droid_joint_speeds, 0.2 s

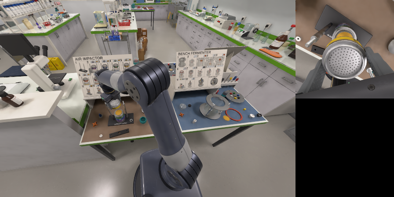R joints -39 38 72 0 71 -11, 452 322 224, 0 -1 -100, 77 -64 0, 72. Torso joints 528. Base. Head -6 49. Camera 18 146 751, 65 -7 -75, -11 -99 0

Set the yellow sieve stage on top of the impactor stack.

[0.01, 0.27, 0.21, 0.00, -0.48, -0.01, 0.42, 0.000, 0.000, 0.000, 0.00, 0.00, 0.00]
